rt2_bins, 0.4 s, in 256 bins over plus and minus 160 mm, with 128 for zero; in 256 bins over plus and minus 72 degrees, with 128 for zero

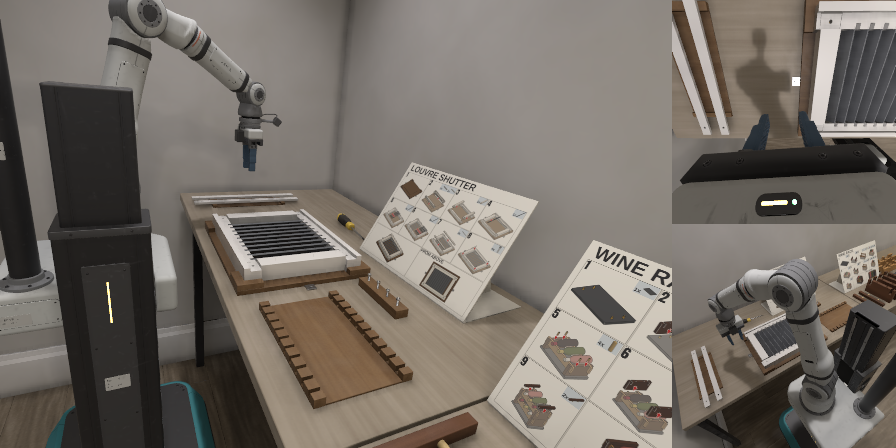R 260 -392 190, 0 1 -100, -100 -8 0, 42. Base. Camera -985 -59 445, 83 -45 -32, -45 -89 9

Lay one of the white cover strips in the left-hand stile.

0 145 130 120 128 128 127 158 128 128 128
